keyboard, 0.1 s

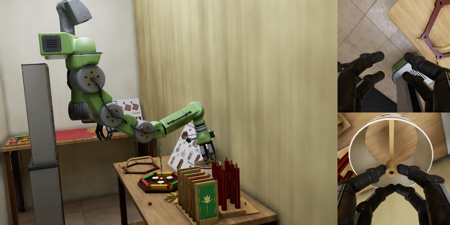R 180 471 1598, 25 97 -5, 20 0 98, 13, tips 18 -17 146, 18 12 146, -18 8 146, -18 -4 146. L -432 442 2120, 0 100 -1, 89 0 -46, 30, tips 18 23 147, 18 -23 147, -18 -23 147, -18 23 147. Base. Camera 642, -1 14 99, 100 6 0

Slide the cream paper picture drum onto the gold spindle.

R> a13 r15 w7 x13
